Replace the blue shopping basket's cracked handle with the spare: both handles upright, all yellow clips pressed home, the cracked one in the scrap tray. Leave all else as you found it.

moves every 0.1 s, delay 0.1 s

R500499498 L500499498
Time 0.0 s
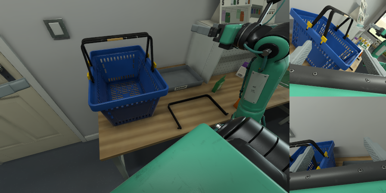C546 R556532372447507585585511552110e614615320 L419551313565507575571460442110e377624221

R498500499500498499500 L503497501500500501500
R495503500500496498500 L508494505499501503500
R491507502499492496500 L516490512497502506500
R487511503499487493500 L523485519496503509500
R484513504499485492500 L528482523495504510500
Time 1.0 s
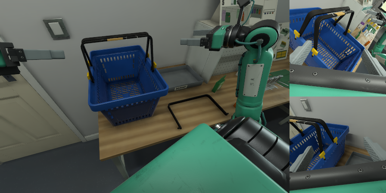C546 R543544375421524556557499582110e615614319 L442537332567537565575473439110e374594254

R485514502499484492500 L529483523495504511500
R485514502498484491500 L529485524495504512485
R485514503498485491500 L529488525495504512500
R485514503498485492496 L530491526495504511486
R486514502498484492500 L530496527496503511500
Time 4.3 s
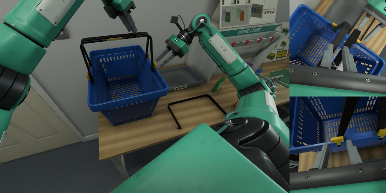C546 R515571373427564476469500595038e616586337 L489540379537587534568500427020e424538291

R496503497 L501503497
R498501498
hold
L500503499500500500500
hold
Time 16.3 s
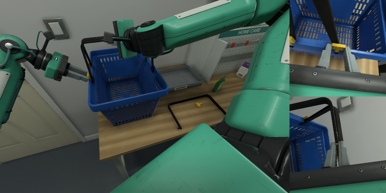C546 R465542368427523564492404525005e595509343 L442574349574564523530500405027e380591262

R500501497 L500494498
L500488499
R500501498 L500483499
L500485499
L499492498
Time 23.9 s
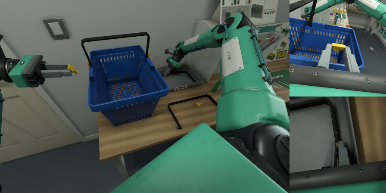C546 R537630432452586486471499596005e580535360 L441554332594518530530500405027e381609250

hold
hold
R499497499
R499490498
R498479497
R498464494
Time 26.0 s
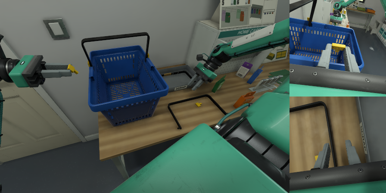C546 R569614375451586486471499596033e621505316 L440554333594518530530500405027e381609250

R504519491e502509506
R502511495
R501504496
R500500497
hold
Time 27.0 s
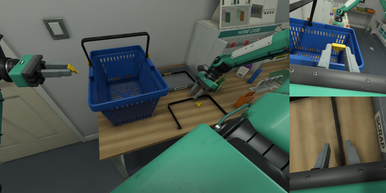C546 R569624372452587486470499595032e622510319 L440554333594518530530500405027e381609250

R491512500500500500495
R492511500500499500493
R494508500
R497505499501500500500
hold
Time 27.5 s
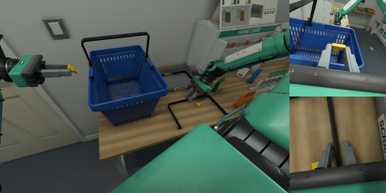C546 R565630372452586485469500595023e622515323 L440554333594518530530500405027e381609250

hold
hold
hold
R500499499500500500476
hold
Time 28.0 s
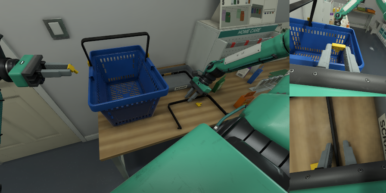C546 R565631372452586486470499595009e622515323 L440554333594518530530500405027e381609250

hold
hold
R500495499
R500488499
R499477499
R499466499e493477490
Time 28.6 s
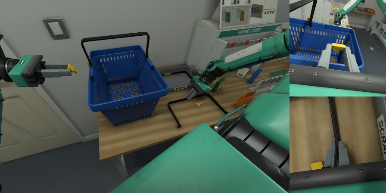C546 R565627372452586485470499595005e622512321 L440554333594518530530500405027e381609250

R499457502501500500500
R498453507502500500500
R496451511502500501500
R495450514503500501500e494482487
R495450516504500501500e493483489
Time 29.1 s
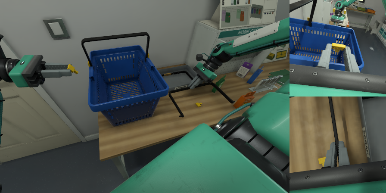C546 R564604376451587488470496595005e619499312 L440554333594518530530500405027e381609250

R494450516504500502500e493486490
R494450516504500502500e494488492
R495450516504500501500e493489494
R494449517504500501500e493489495
R493450516504500502500e492491497
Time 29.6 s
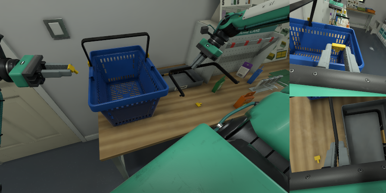C546 R561577386450586495470488595005e615491306 L440554333594518530530500405027e381609250

R487451513506500502500e495492495
R478454509510500503500e505500492
R469461503514500504500e508501488
R462472496516500505500e511504487
R457479491518500506500e512507488
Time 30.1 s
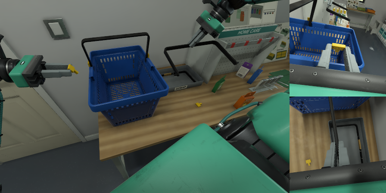C546 R549554391445583509471470591005e617490300 L440554333594518530530500405027e381609250

R455483489518500506500
R455486488518500506500
R455486487518500506500
R455486487518499506500
R456486487518499506500
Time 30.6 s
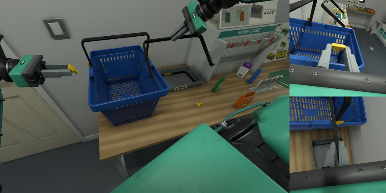C546 R525545386437569535476439576005e618488294 L440554333594518530530500405027e381609250

R456486486518500506500
R456485486518500506500
R462487488515500505500
R473491491511500504500
R481494493508499503500
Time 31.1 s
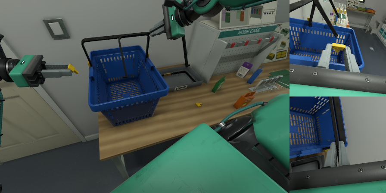C546 R504538379431549553483418554005e606477291 L441554333594518530530500405027e381609251

R484494494507499503500
R484493494507499503500e487493505
R479492492508500503500e491497510
R470489490512500503500e489499518
R461488488516500504500e486501527
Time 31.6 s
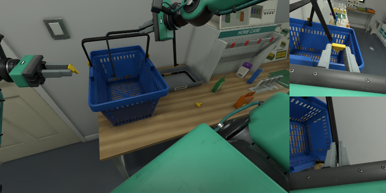C546 R493535376428537559487410541005e599474294 L441554333594518530530500405027e381609250

R460488486516500505500e485504533
R465491487512500504500e487507535
R475497490507499502500e490508530
R485502493503499501500e493508524
R491502495e496507518
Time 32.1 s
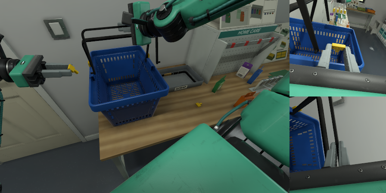C546 R475532371427520565493403522005e593476308 L441554333594518530530500405027e381609250

R495501497e498505512
R498500498
hold
hold
R499501497e499504507 L499503504499500505500
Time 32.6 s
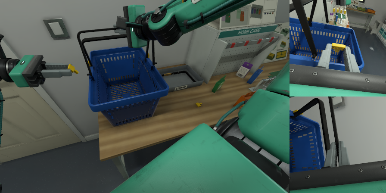C546 R474532370427519565493403521005e593477310 L441554333594518530530500405027e381609250

R498503497e501507511 L497508510497500510500
R499506498e501509514 L496511514495500514500
R500507498e502510515 L496512515495500516500
R500509498e502511517 L496512515495500517500
R500511499499500500500e501512518 L495512515495499517500
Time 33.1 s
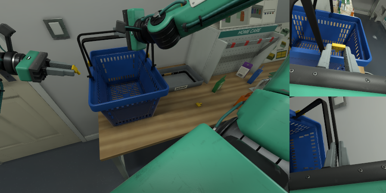C546 R473535369427520565493403521005e594482316 L439560339588540527530500405027e378597256

R500512500e501512518 L495512515495499517500
R500512500499500500500e500512516 L497512514495500516500
R500509500499500500500 L501511510497500511500
R499505499 L505509506499500506500
R499502498 L505506502
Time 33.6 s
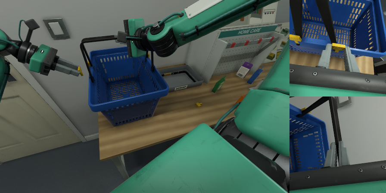C546 R473542370427521565493403523005e595486322 L438567347574563523530499405027e378587262

L504503499
L502501499
hold
hold
hold
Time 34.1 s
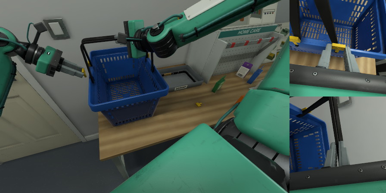C546 R473542370427521565493403523005e595487323 L439568348574564523530500405027e379587262

L505500499
L510502501
L508504501
L502505500
L499509499
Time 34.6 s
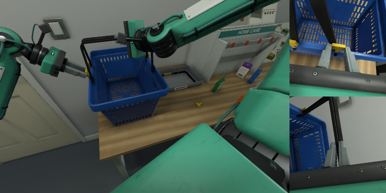C546 R473542370427521565493403523005e595486323 L442570349574564523530500405027e380588263

L500511498
R500500498 L500511498
L500509498
L500506498499500500500
hold
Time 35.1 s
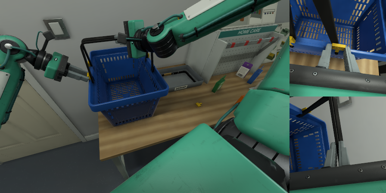C546 R473542370427520565493403523005e595487323 L442574349574563524530500405027e380591262

hold
L499501498
L499498498
hold
hold
R500500498500500500519 L499498498500500500515
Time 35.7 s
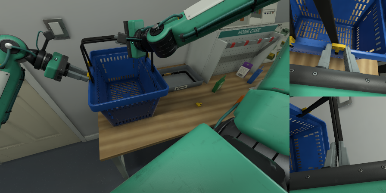C546 R473542370427521565493403523005e595487323 L442574349574563523530499405027e380591262

hold
hold
hold
L500498498
hold
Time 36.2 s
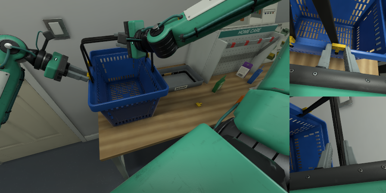C546 R473542370427521565493403523024e595487323 L442574349574563523530499405037e380591262

R501499498 L499498498500500500504
R505498495 L496496498
R512496492 L492493496500500500509
R524495491499498499500 L486487494
R535494491498496499500 L481482492500500500509
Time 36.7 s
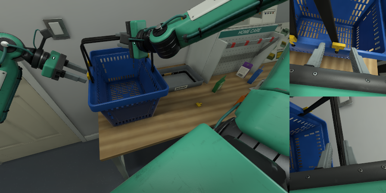C546 R477541368426521564493403523024e602488318 L440572348574563523530499405055e378589261

R544495496497493499500 L479480492
R548497501496491498500 L479480492500500500509
R549497504496490498500 L479481493
R549498504496491497500 L479482493500500500505
R549505504494493493500 L482485493
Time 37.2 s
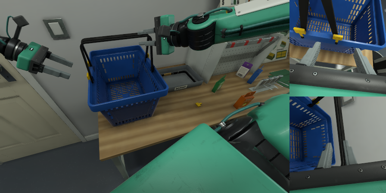C546 R501540369418526551487405527024e627500297 L428561345574563523531499405078e373582259

R549512504493495489500e503489462 L486489494
R543520504492499486500e492480472 L490492496
R536527504492502484500e482473482 L494494497
R528530503493504483500e476470491
R524530502493505482500e473471497 L499499498500500500503
